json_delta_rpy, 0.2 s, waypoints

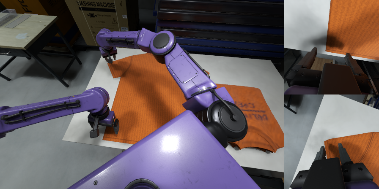R 732 -154 62, 38 -4 -93, -11 -99 0, 44. L 289 55 60, -21 19 -96, -64 -77 -1, 94. Base. Head -32 60. Camera 107 -35 583, 42 -26 -87, -52 -85 0

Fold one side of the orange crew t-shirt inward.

{"right": {"position": {"x": 0.0, "y": 0.0, "z": 0.1}}, "left": {"position": {"x": -0.8, "y": -4.6, "z": 1.2}, "rotation": {"roll": -1.7, "pitch": -0.9, "yaw": 0.3}}, "base": {"forward": 0.2, "left": 0.0, "turn_left": 0.0}}
